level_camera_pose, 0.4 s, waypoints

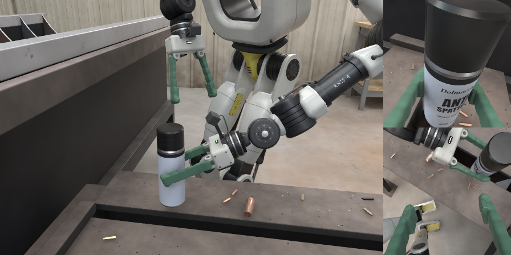R 8 245 832, 18 93 -31, -86 0 -51, 104. L -56 399 686, -91 41 -2, -2 1 100, 62. Camera 520, 0 38 93, 100 0 0
R502561458518593469414500449104 L486600422409541498498501600062

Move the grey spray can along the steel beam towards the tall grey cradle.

L498600440409541498498501600053
